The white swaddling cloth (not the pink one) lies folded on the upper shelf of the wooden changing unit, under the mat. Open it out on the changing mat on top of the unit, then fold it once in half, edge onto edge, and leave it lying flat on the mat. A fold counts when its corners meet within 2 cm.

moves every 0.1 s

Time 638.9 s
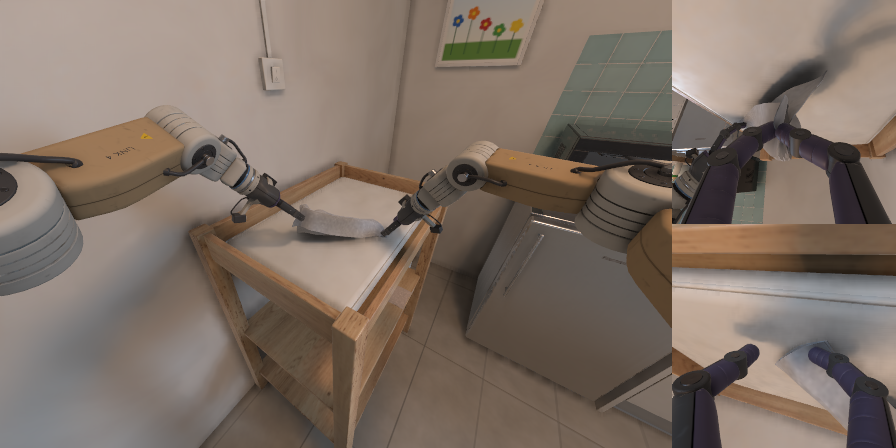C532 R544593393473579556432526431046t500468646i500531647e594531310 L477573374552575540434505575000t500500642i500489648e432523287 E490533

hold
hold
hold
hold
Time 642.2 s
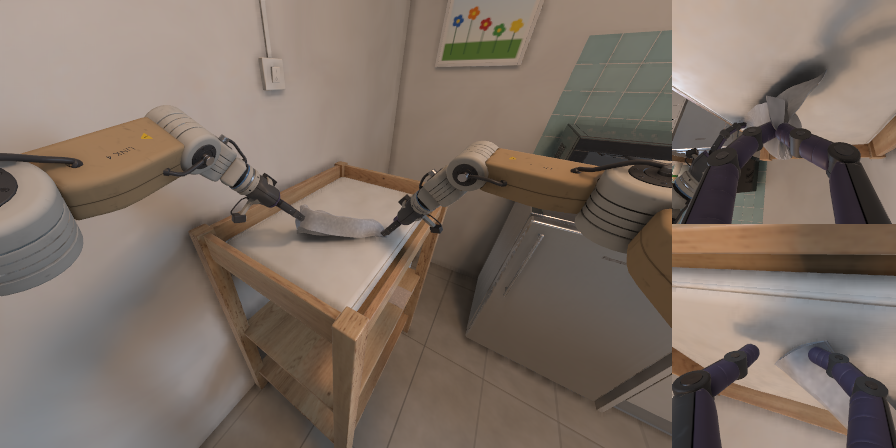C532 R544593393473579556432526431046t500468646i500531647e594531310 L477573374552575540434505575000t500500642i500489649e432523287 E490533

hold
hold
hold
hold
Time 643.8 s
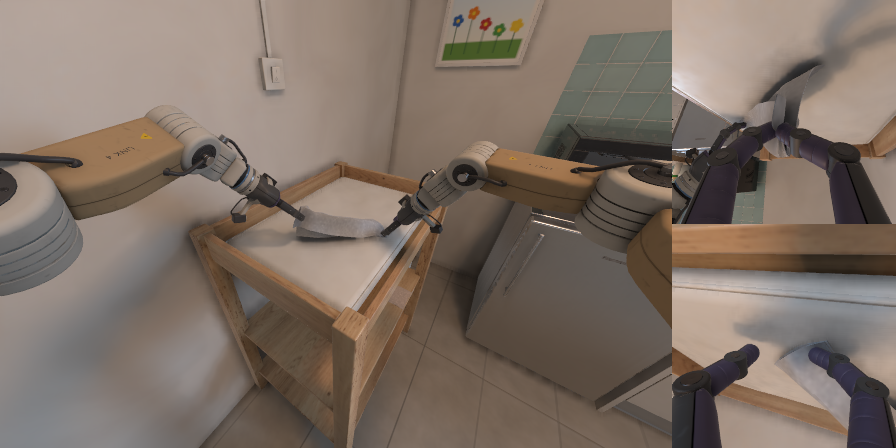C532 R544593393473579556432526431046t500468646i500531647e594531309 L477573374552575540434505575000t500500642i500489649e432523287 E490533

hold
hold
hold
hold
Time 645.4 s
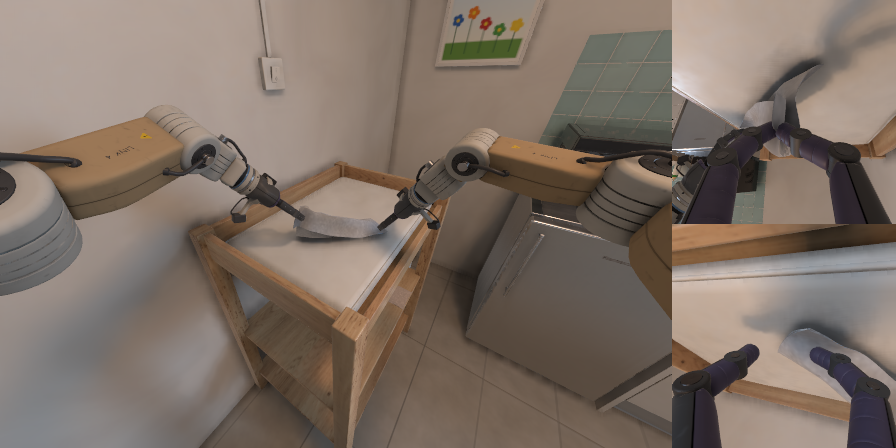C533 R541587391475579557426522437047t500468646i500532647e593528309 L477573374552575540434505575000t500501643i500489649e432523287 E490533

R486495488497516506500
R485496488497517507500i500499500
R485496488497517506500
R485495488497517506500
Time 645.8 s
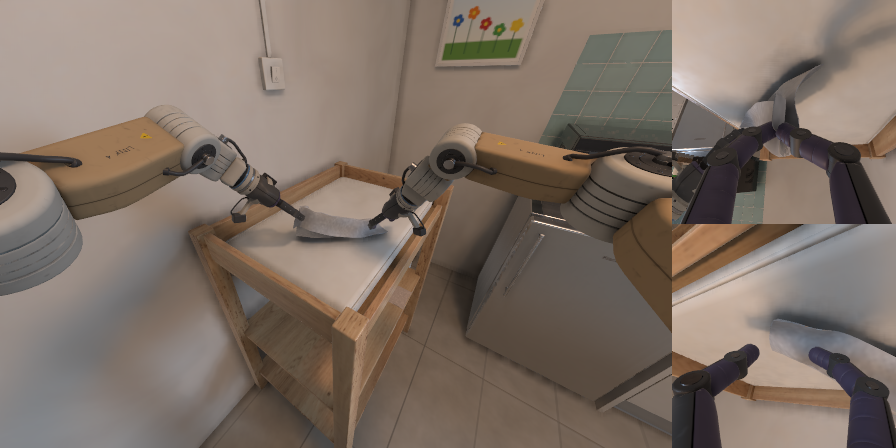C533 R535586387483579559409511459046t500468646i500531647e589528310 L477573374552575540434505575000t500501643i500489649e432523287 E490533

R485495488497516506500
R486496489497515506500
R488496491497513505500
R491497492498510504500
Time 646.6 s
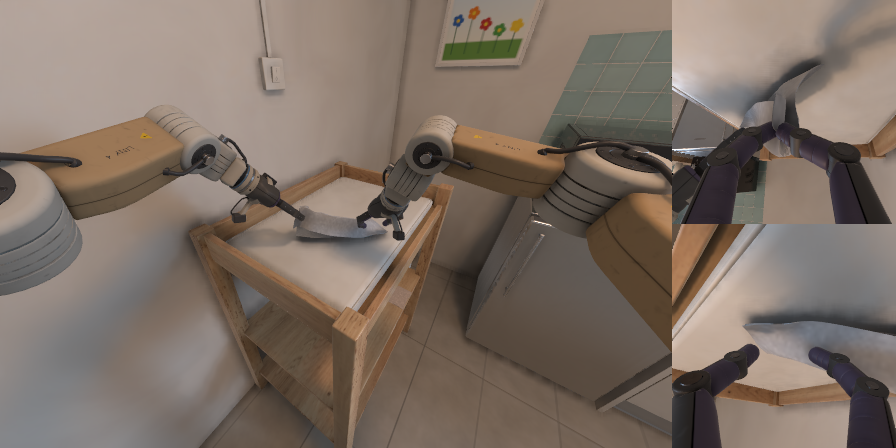C533 R529585382490581558402500482046t500468646i500531647e580527312 L477573374552575540434505575000t500501643i500489649e432523287 E490533

R487500501498499500500
R475502504497499500500
R472506504497499499500
R478509503497499499500
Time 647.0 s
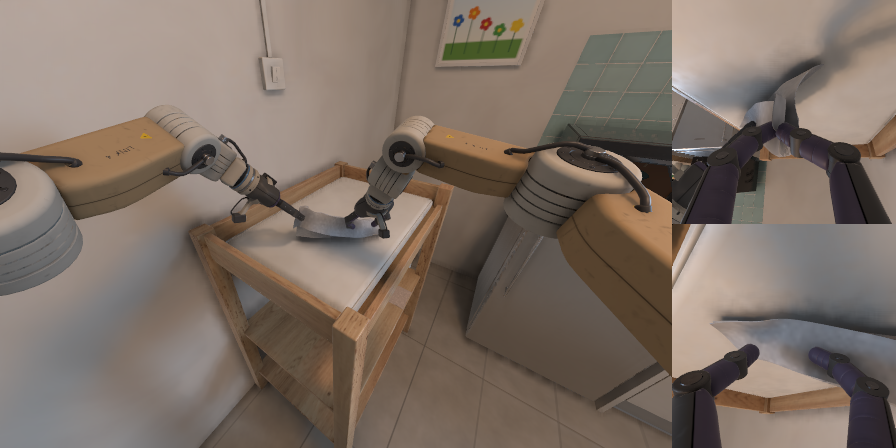C533 R522586384490583555402500481046t500468646i500531647e570527312 L477573374552575540434505575000t500501643i500489649e432523287 E490533

R487513500
R496515497
R500515495
R501511495
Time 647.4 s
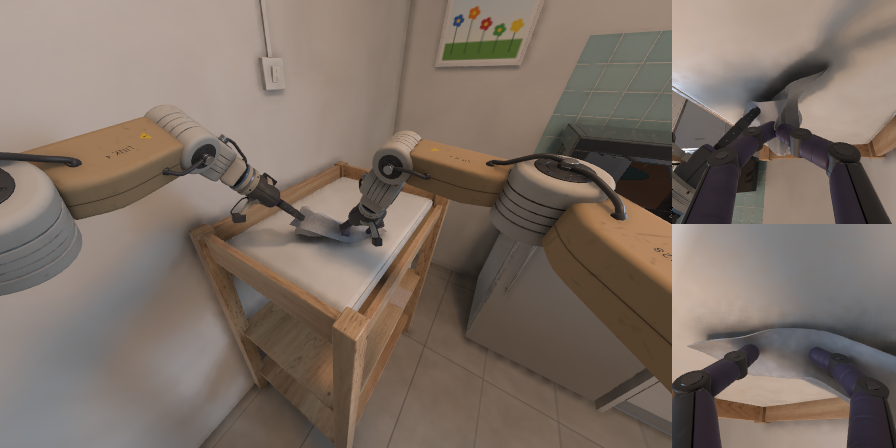C533 R518594384489584553402500481046t500468646i500531647e567530313 L477573374552575540434505575000t500501643i500489649e432523287 E490533

R501507496
hold
hold
hold
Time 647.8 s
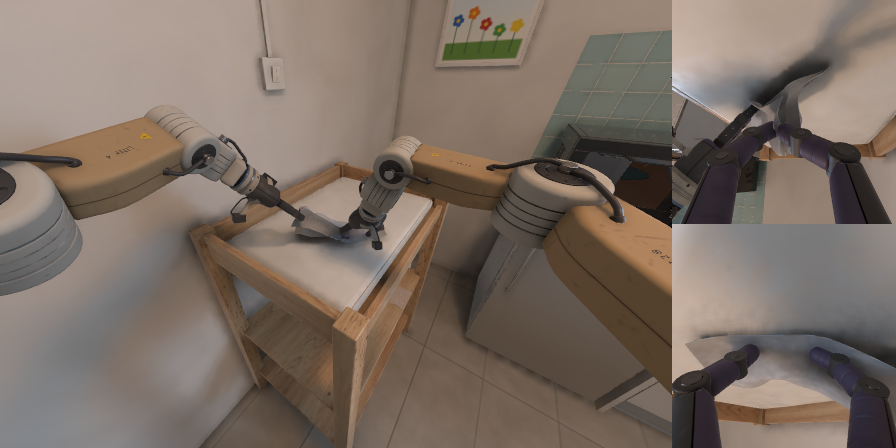C533 R518595383489584553402500480046t500469646i500532647e568532313 L477573374552576540434505575000t500501643i500489649e432523287 E490533

Ri500499500
Rt500500499 Li500546465
R500499498
hold
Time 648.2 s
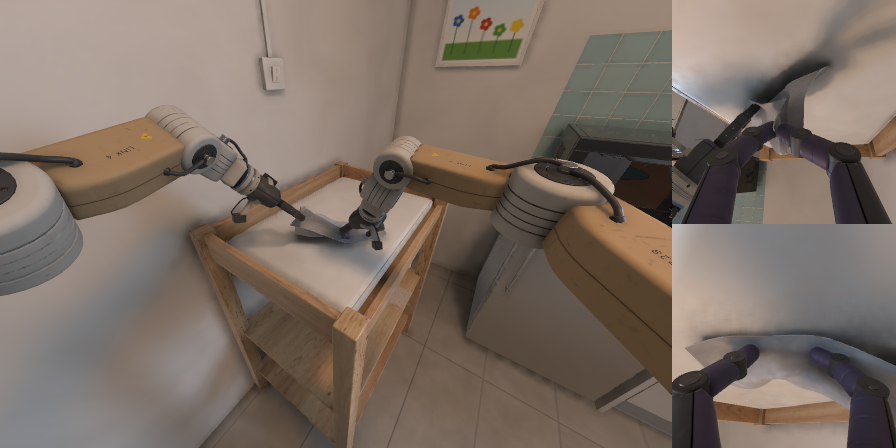C533 R518595383489584553402500480046t500469646i500532647e568532313 L477573374552576540434505575000t500501643i500489649e432523287 E490533

hold
Rt500500501i500498500
hold
hold
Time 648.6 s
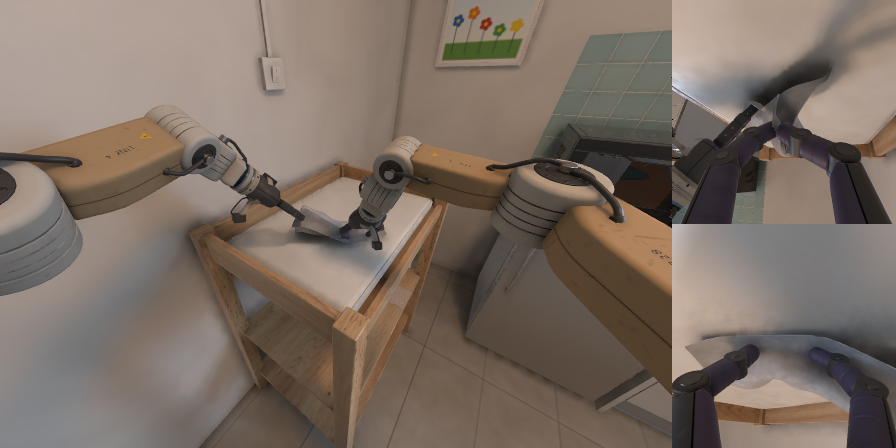C533 R518595383489584553402500480045t500469646i500531647e568532313 L477573374552575540434505575000t500501642i500489649e432523287 E490533

hold
hold
hold
R500500499
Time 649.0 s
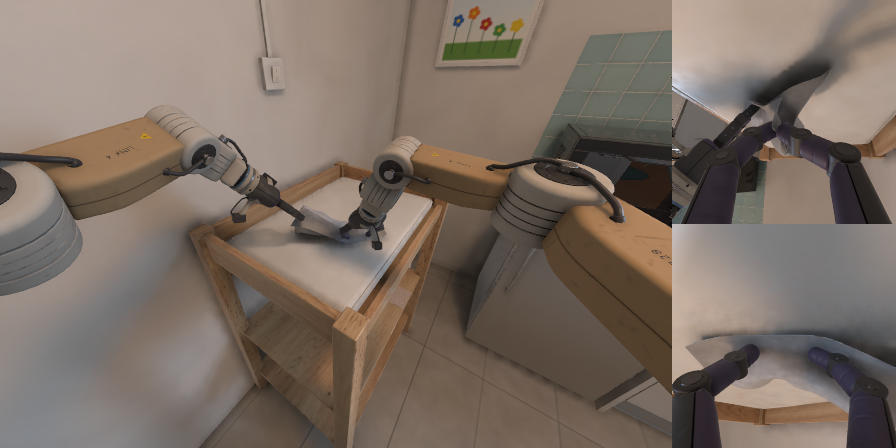C533 R518595383489584553402500480045t500469646i500530647e568532313 L477573374552575540434505575000t500501642i500489649e432523287 E490533

hold
R500500498t500504500i500496500
R499500498t500505500i500495500
R498501498t500506500i500495500
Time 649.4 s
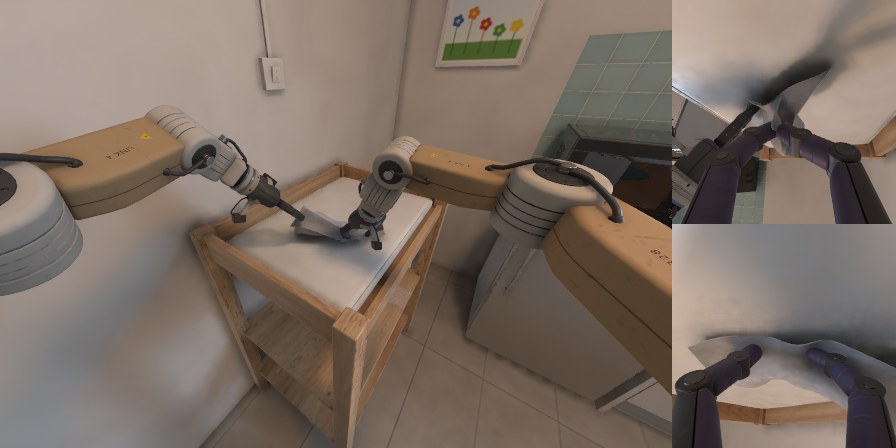C532 R518595384490584554402500481039t500472646i500528647e567532313 L477573374552575540434505575000t500501642i500489649e432523287 E490533

R497500497t500506500i500495500
R496500497t500506500i500495500
R496501497t500506500i500495500
R496500497t500506500i500495500
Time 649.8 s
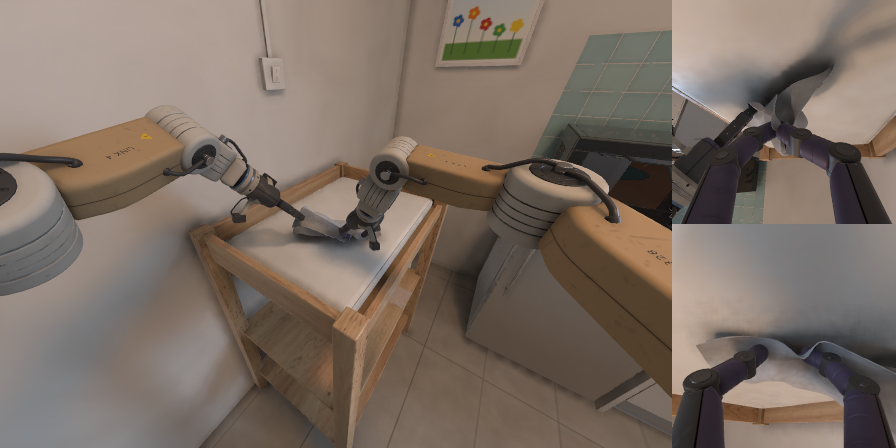C532 R517595383490584554402500481029t500478647i500523647e566532313 L477573374552575540434505575000t500501642i500489649e432523287 E490533

R496500497t500506500i500495500
R497501498t500506500i500494500
R497501498t500506500i500494500
R497500497t500506500i500494500
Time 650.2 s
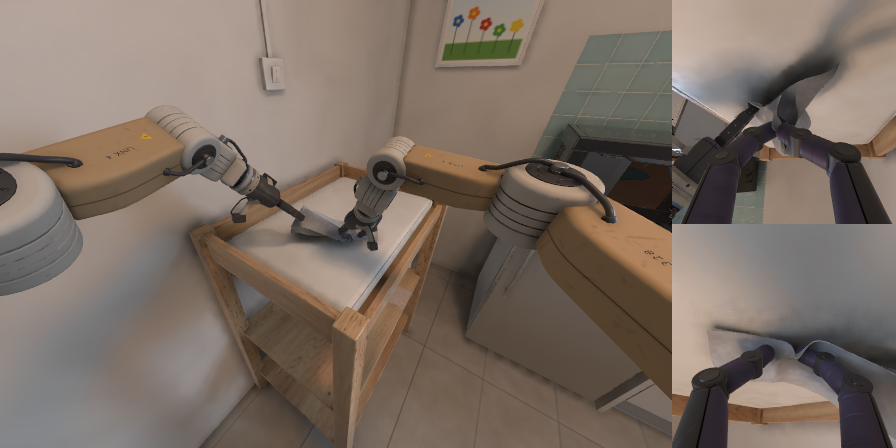C532 R516595383490584554402500481017t500484647i500518647e565532313 L477573374552575540434505575000t500501642i500489648e432523287 E490533

R496500497t500507499i500494499
Rt500507499i500493499
R497500498t500506499
R496500497t500505500i500495500
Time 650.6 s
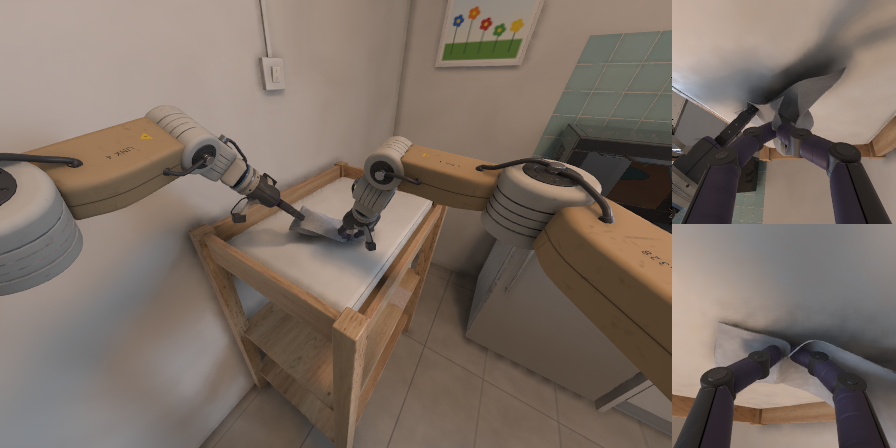C532 R514595383490584554402500481005t500491646i500513647e564532313 L477573374552575540434505575000t500501642i500489648e432523287 E490533

R496500497t500505500i500494500 Li500545466
R497500497t500506500i500494500
R498501498t500501499i500493499
R499501498i500494499
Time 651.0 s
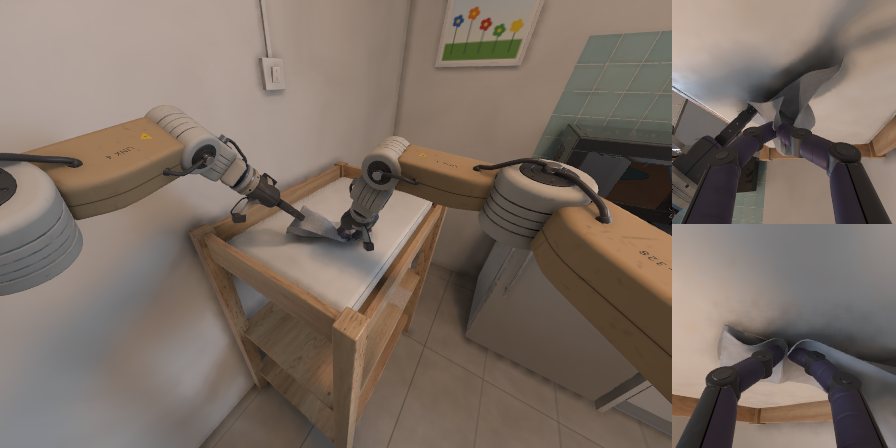C532 R513595383490584554402500481002t500492647i500510648e563532313 L477573374552575540434505575000t500501643i500489648e432523287 E490533

Rt500510496i500486494
Rt500519491i500476487
Rt500525486i500467479
hold
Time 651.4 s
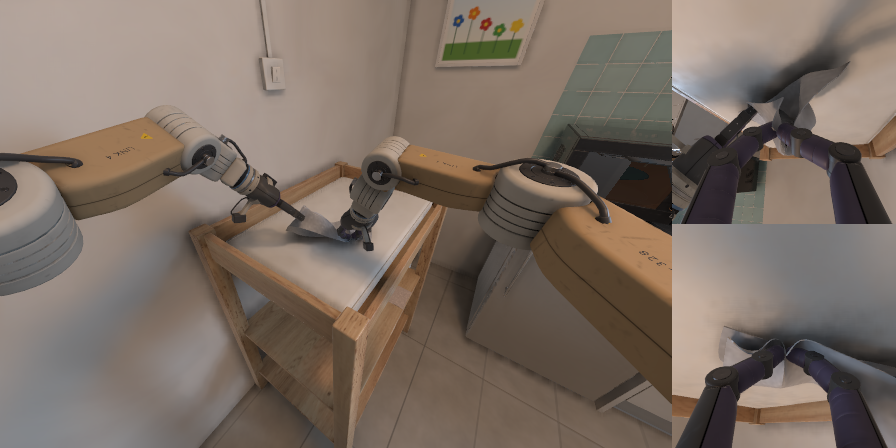C532 R513595383489584554402500481000t500493646i500509647e563532313 L477573374552575540434505575000t500501643i500490648e432523287 E490533

Rt500524487
hold
hold
hold
hold
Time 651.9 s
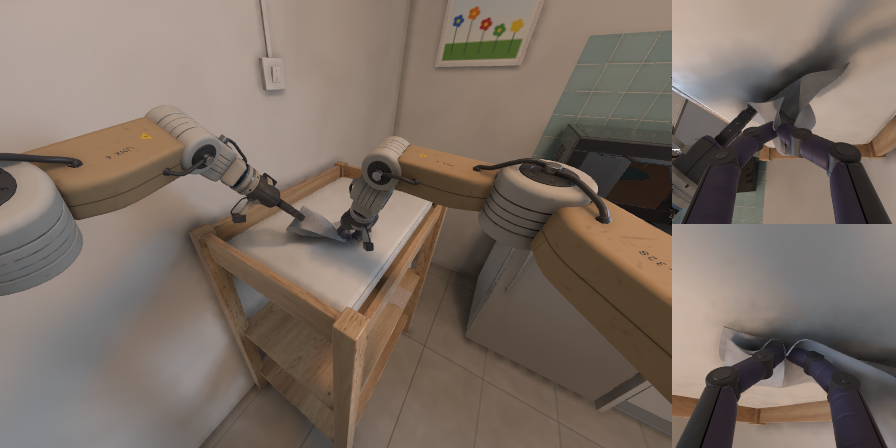C532 R513595383489584554402500481000t500493646i500509647e563532313 L477573374552575540434505575000t500501643i500490648e432523287 E490533

hold
hold
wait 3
R500492498t500527484i500463475 L499498497498495497500
R500482498t500531480i500458469 L499496497495491494500
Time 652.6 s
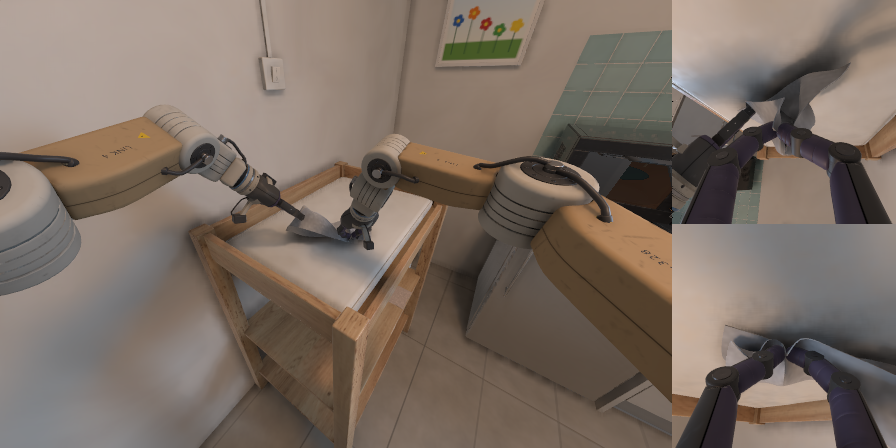C533 R513593382489584553402500480000t500494646i500509647e563531313 L477572374552575541431509572000t500501643i500490648e431523287 E490533

R500474499i500458468 L498494497493488492500
R501473499t500531479 L498493497493487491500
R500473500 L497493497493486490500
R499473501 L497492498494486490500
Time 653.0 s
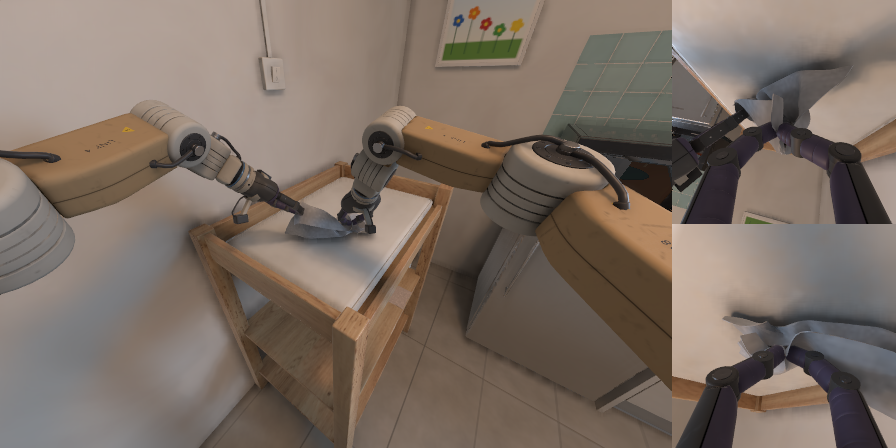C533 R513582383489584553402500480000t500494646i500509647e561525311 L476570375554572544421526556000t500501643i500489648e429523287 E490533

R499473501 L497490499494487490500
R499474502501499500500 L496487499494487489500
R499476503503499501500 L497485500495487489500
R497476504503499501500 L496485501495486489500
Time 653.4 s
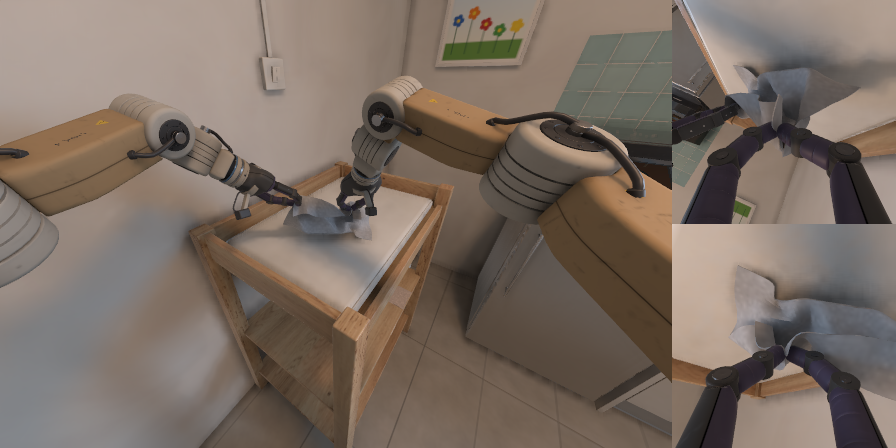C533 R513572385488583555402500479000t500494646i500509647e558520309 L475564376556567549417542537000t500501643i500489648e424523286 E490533

R497476505504498501500 L496485501495487489500
R497477505504498501500 L495484501495487489500
R497478506504499501500 L496484502495487489500
R497479506504499500500 L495484503495486488500
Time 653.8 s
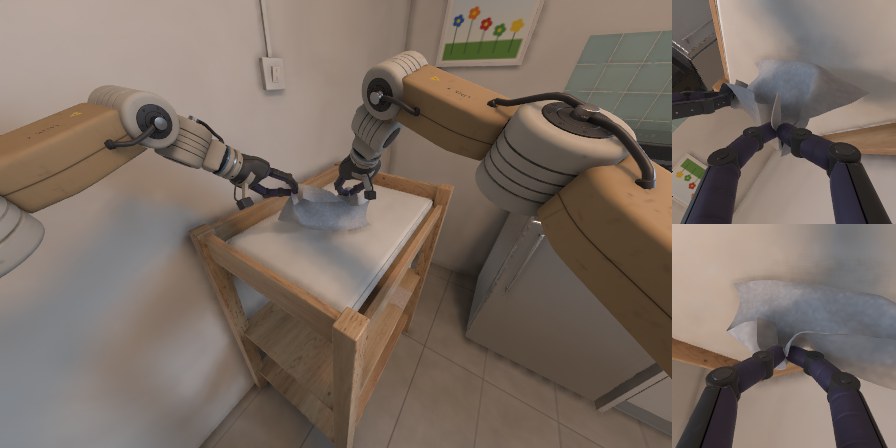C533 R511562389486580559403500477000t500494646i500509647e554516307 L473558378556562555420558516000t500501643i500489648e421523286 E490533

R497479506505499501500 L495485504496487488500
R496480507505499501500 L495486504496487488500
R496481507505499501500 L495486506496487488500
R495481508505499501500 L494486506496487488500
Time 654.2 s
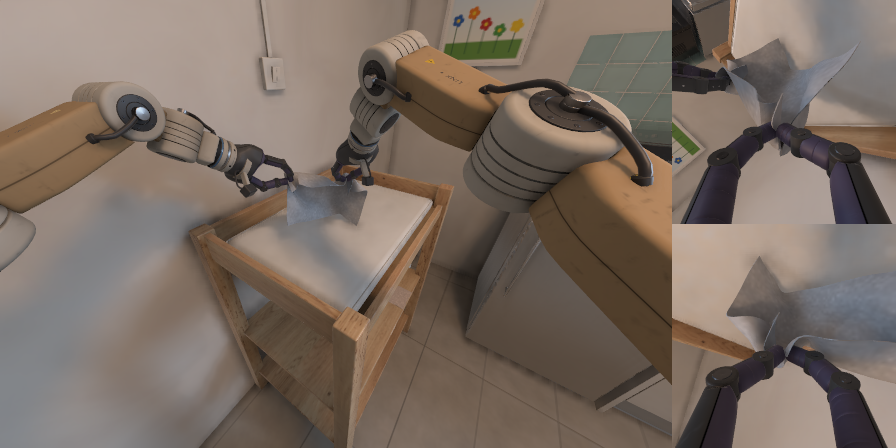C533 R509554393484575564403500475000t500494646i500509647e549513304 L470552382555556562430572497000t500501643i500489648e418524286 E490533

R495482508506499502500 L494487507496487488500
R494482508507499502500 L494488507497488488500
R497486507506499501500 L496489506498490490500
R498489505504499501500 L497491505498492492500
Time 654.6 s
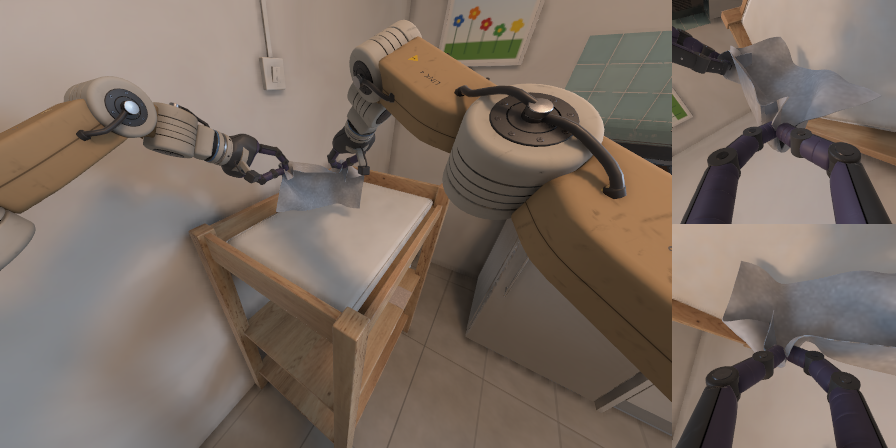C533 R506547398481569569404500473000t500494646i500509647e541514301 L467547386553551568444581483000t500501643i500489648e418525286 E490533

R499494501i500458468 L498494502499495495500
hold
L500499498500499500500
hold
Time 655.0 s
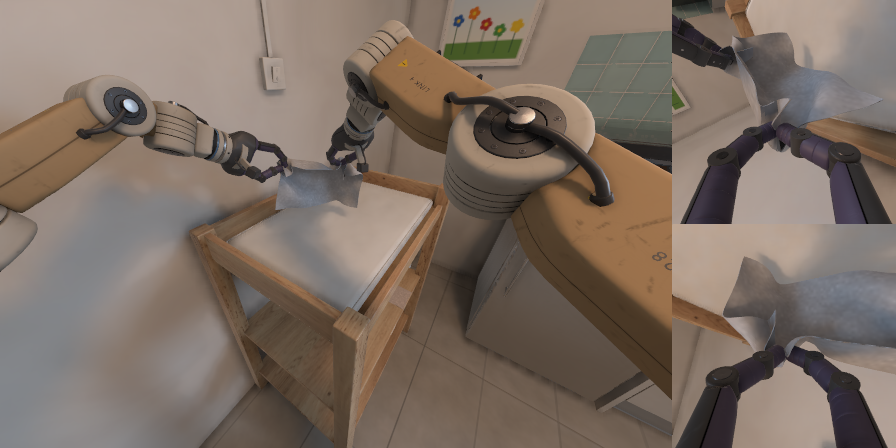C533 R505546399480569570404500473000t500494646i500509647e540514301 L467546387552550569447583480000t500501643i500489648e418525286 E490533

R502500496501500500500 L501499497
hold
hold
hold
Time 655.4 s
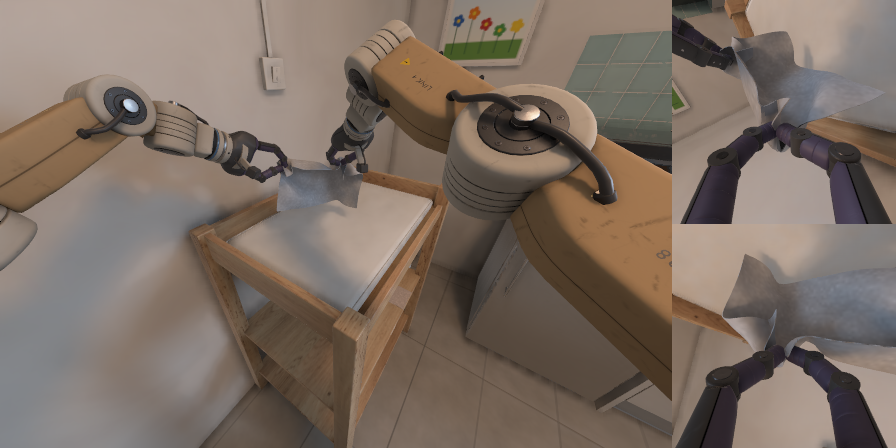C533 R505546399480568570404500473000t500494646i500509647e540514301 L467546387552550569447582480000t500501643i500489648e418525286 E490533

L501499497
L502499497
L503499497
hold
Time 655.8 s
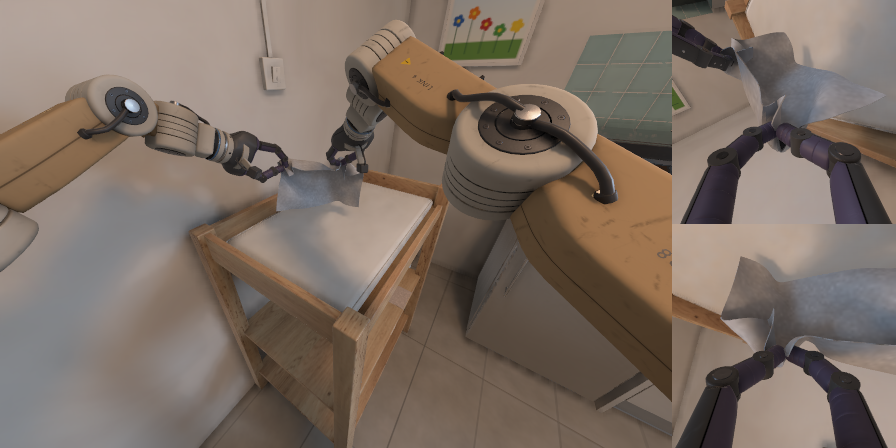C533 R505546399480568570404500473000t500494646i500509647e540514301 L468546387552550569447582480000t500501643i500489648e419525286 E490533

hold
hold
hold
hold
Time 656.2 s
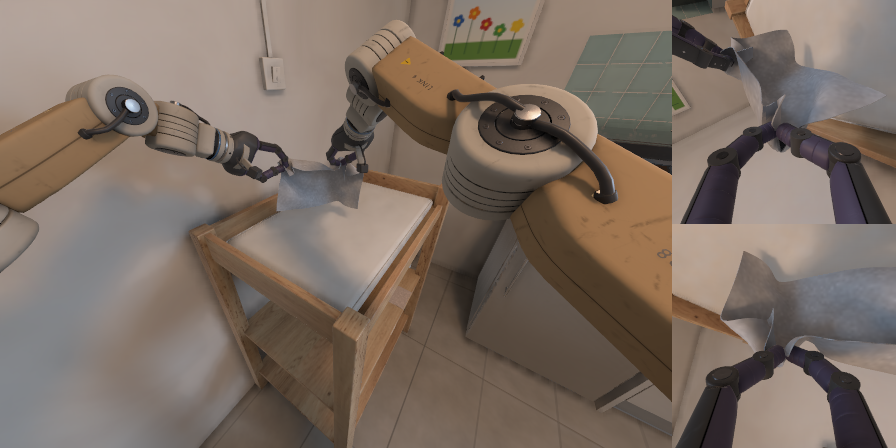C533 R505546399480568570404500473000t500494646i500509647e540514301 L468546387552550569447582480000t500501643i500489648e419525286 E490533

hold
hold
hold
hold
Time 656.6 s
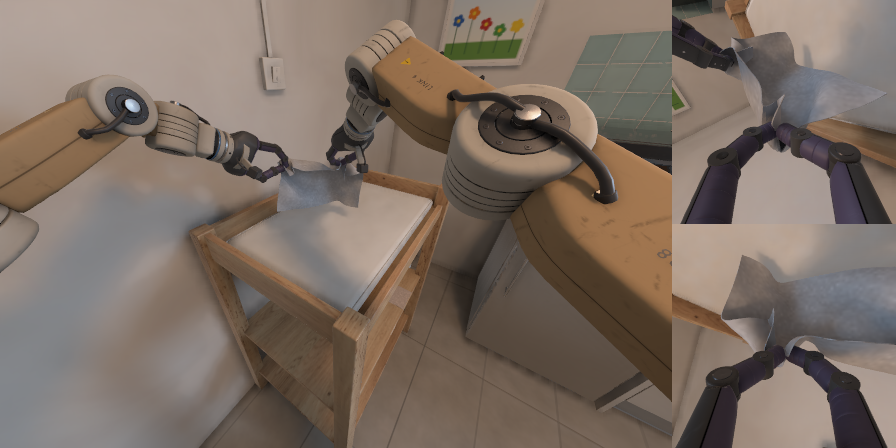C533 R505546399480568570404500473000t500494646i500509647e540514301 L468546387552550569447582480000t500501643i500489648e419525286 E490533

hold
hold
hold
hold
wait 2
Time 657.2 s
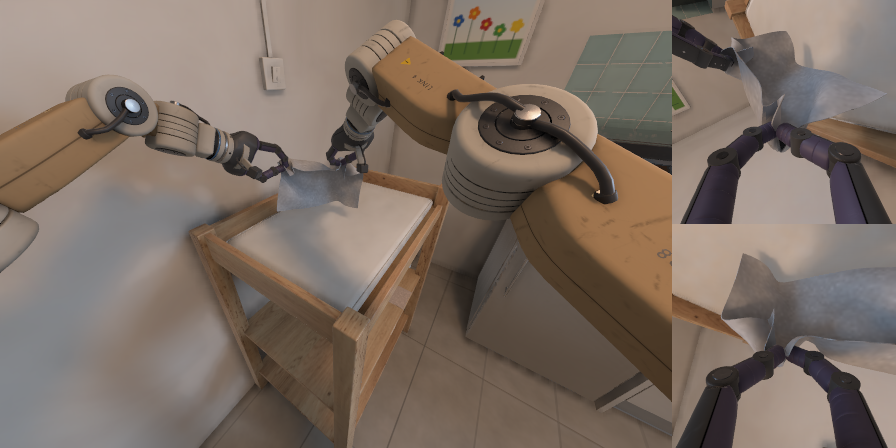C533 R505546399480568570404500473000t500494646i500509647e540514301 L468546387552550569447582480000t500501643i500489648e419525286 E490533

hold
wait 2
R495503499502495501500e511501505 L497507492499497500500
R487506501503490502500e521501510 L494515486498494501500
R483508501504487502500 L492521482497492501500
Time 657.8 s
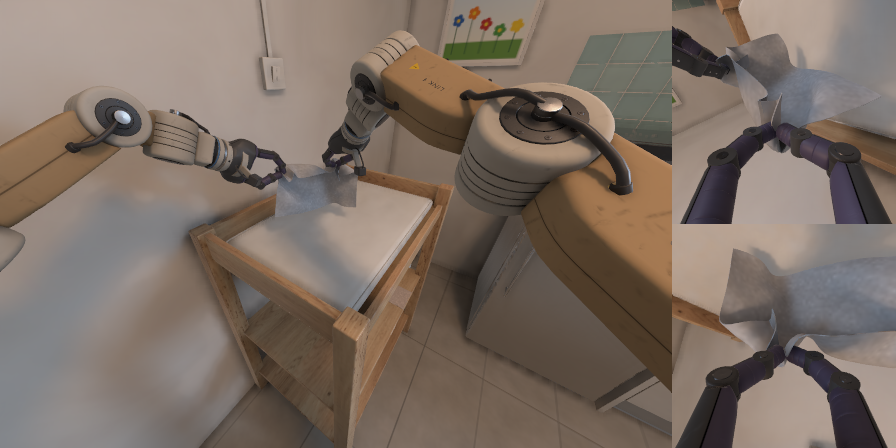C533 R501548400473566570407500465000t500494646i500508647e545513303 L466551384547552571447582476000t500501643i500489648e413528285 E490533

R482509500505484502500 L494523479496491501500
R485512500504482502500 L498525476496492502500
R492516498502482502500 L502525475496494503500e489513498
R500519495500483500500t500530480 L509524474495497504500e497508500
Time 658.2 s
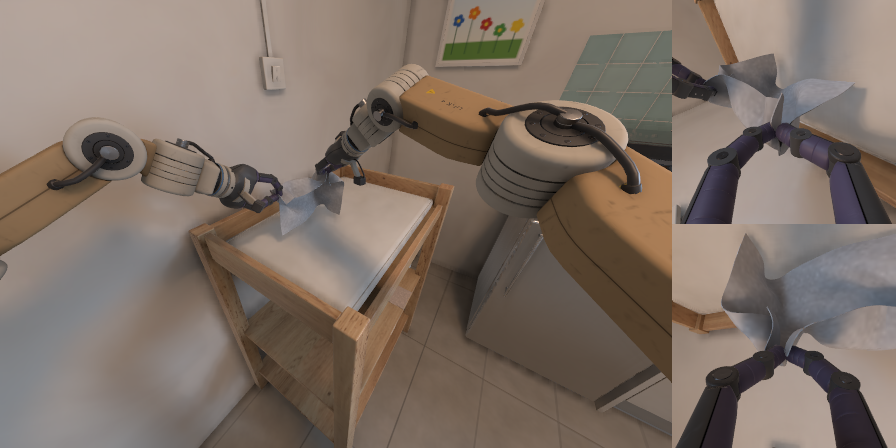C533 R495554400455563564418500443000t500494646i500508647e554517307 L465562374538557573448578465000t500501642i500489648e405536284 E490533

R509521491498483498500i500458469 L517523474495499505500e504503502
R516523486496484497500 L525521475494501505500e513502506
R520523483495487496500 L529517476493502505500
R521523481495489495500 L530516475494502505500
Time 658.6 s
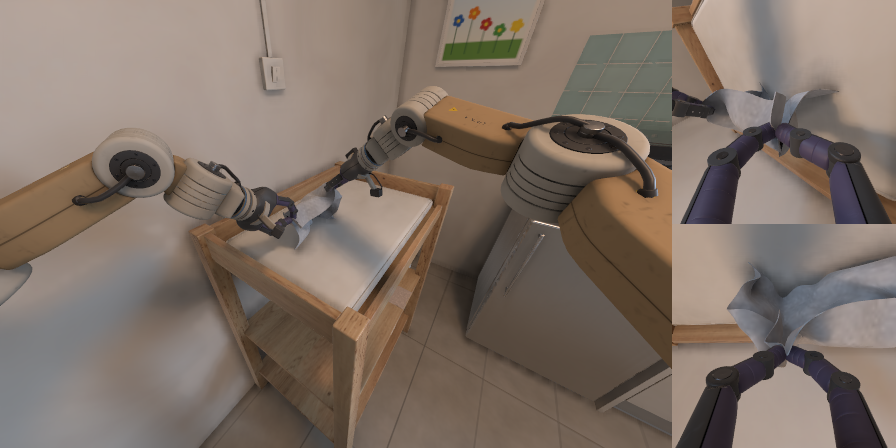C533 R501564395447568550432500427000t500494646i500508647e565520310 L475571364534566567442571460000t500500642i500489648e408537285 E490533

R522521479495491495500 L529513474495503505500
R524520477495492494500 L529513474495505506500
R525518477495493494500 L529511474496507506500
R526517476495494495500 L530510474496508507500e523489504
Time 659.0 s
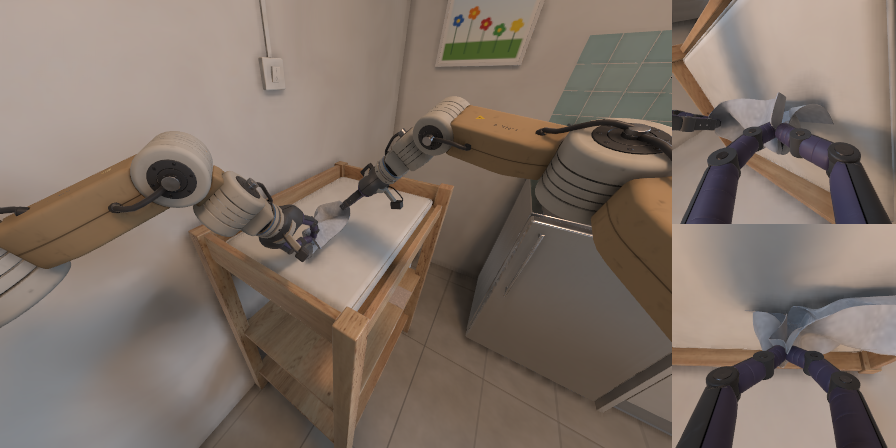C533 R510572387447575540440501420000t500495646i500508647e576521311 L486577354533572561434564460000t500500642i500489648e417537288 E490533

R526516475496495496500 L530510473496508507500e523479502
R527515473497495496500 L529509472496508507500e524479501
R525513474497496496500 L525508473496509507500e523483500
R520509477497498497500 L520506477497508507500e520487499
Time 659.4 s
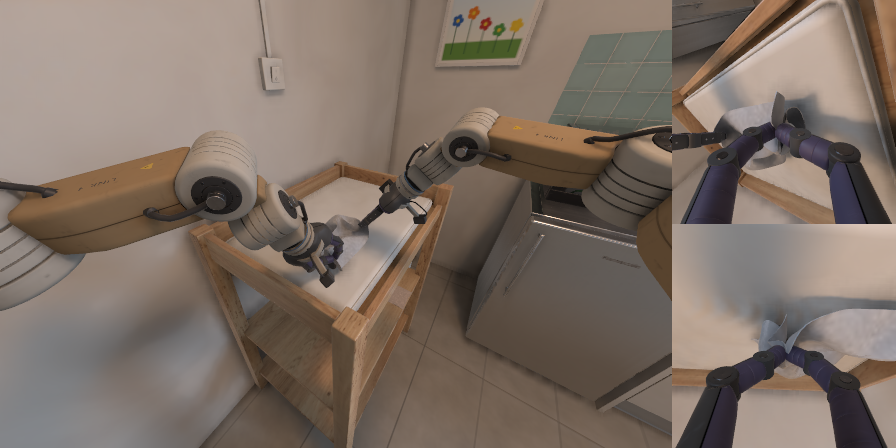C532 R522580375450580533445500416000t500495646i500508647e590522308 L499582342532579553422553467000t500500642i500489648e426528288 E490533

R514506482498499498500 L514504483498506505500e515492499
R508503489 L508501490
L502499495499502501500
hold
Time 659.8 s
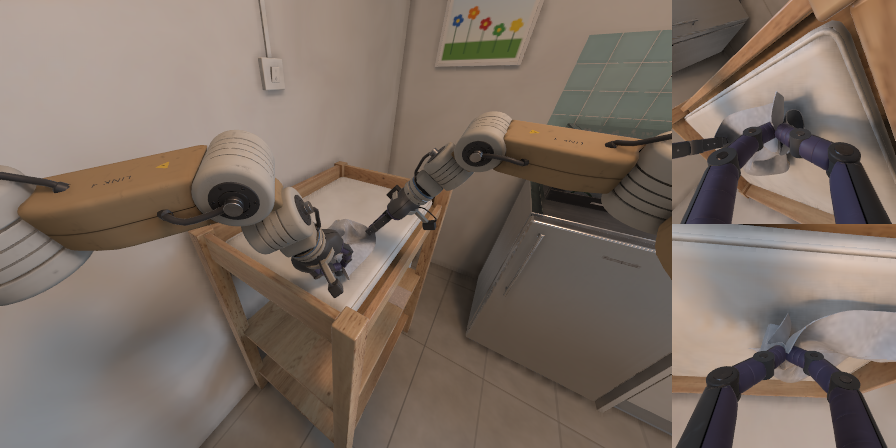C532 R525581372450581532446500416000t500495646i500508647e596522307 L503583338531581550419550469000t500500642i500489648e430526288 E490533

hold
hold
hold
L499498499
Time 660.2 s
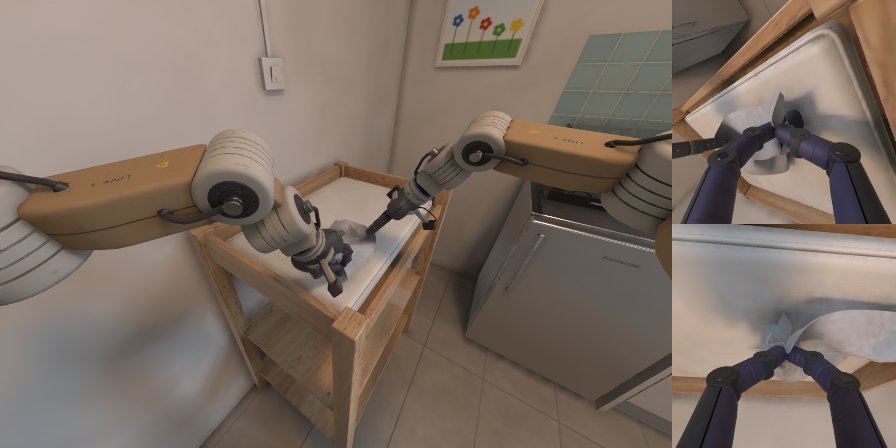C532 R525581372450581532446500416000t500495646i500508647e595522307 L503583338531581550419550469000t500500642i500489648e430526288 E490533

L498498500
hold
hold
hold
